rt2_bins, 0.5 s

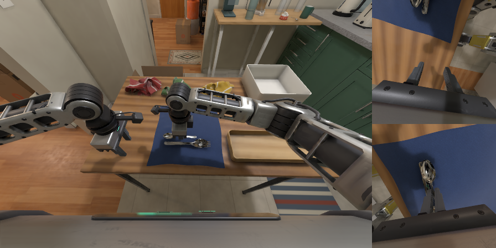R 373 21 894, 0 0 -100, 100 -1 0, 6. L 304 213 943, 0 0 -100, -100 1 0, 50. Base. Head 0 54. Camera 113 0 1338, 58 0 -81, 0 -100 0

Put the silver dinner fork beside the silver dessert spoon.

0 127 131 120 128 128 128 244 128 128 128 128 128 128 139 128 128 128 128 128
